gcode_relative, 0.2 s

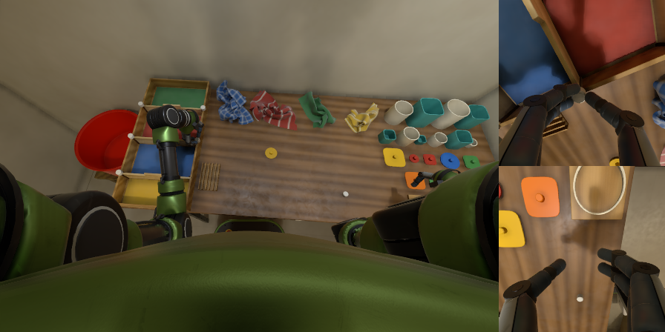R 259 -610 127, 0 0 -100, -100 -2 0, 45, tips 0 -32 146, 12 30 147, -12 30 147. L 511 226 85, 1 0 -100, 83 -56 0, 11, tips 0 13 145, 12 -11 146, -12 -19 146. Base. Head 0 69. Camera 88 -1 836, 36 0 -93, 0 -100 0

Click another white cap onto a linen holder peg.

T1 G91 G1 X0.0 Y0.0 Z0.0 A0.0 B0.0 C0.0 S45.1
T2 G91 G1 X0.0 Y0.9 Z7.2 A0.0 B0.0 C0.0 S22.3
T2 M100 (thumb) 0.0 9.8 0.7
T2 M100 (index) 0.0 -12.3 0.8
T2 M100 (middle) 0.0 -5.9 -0.2
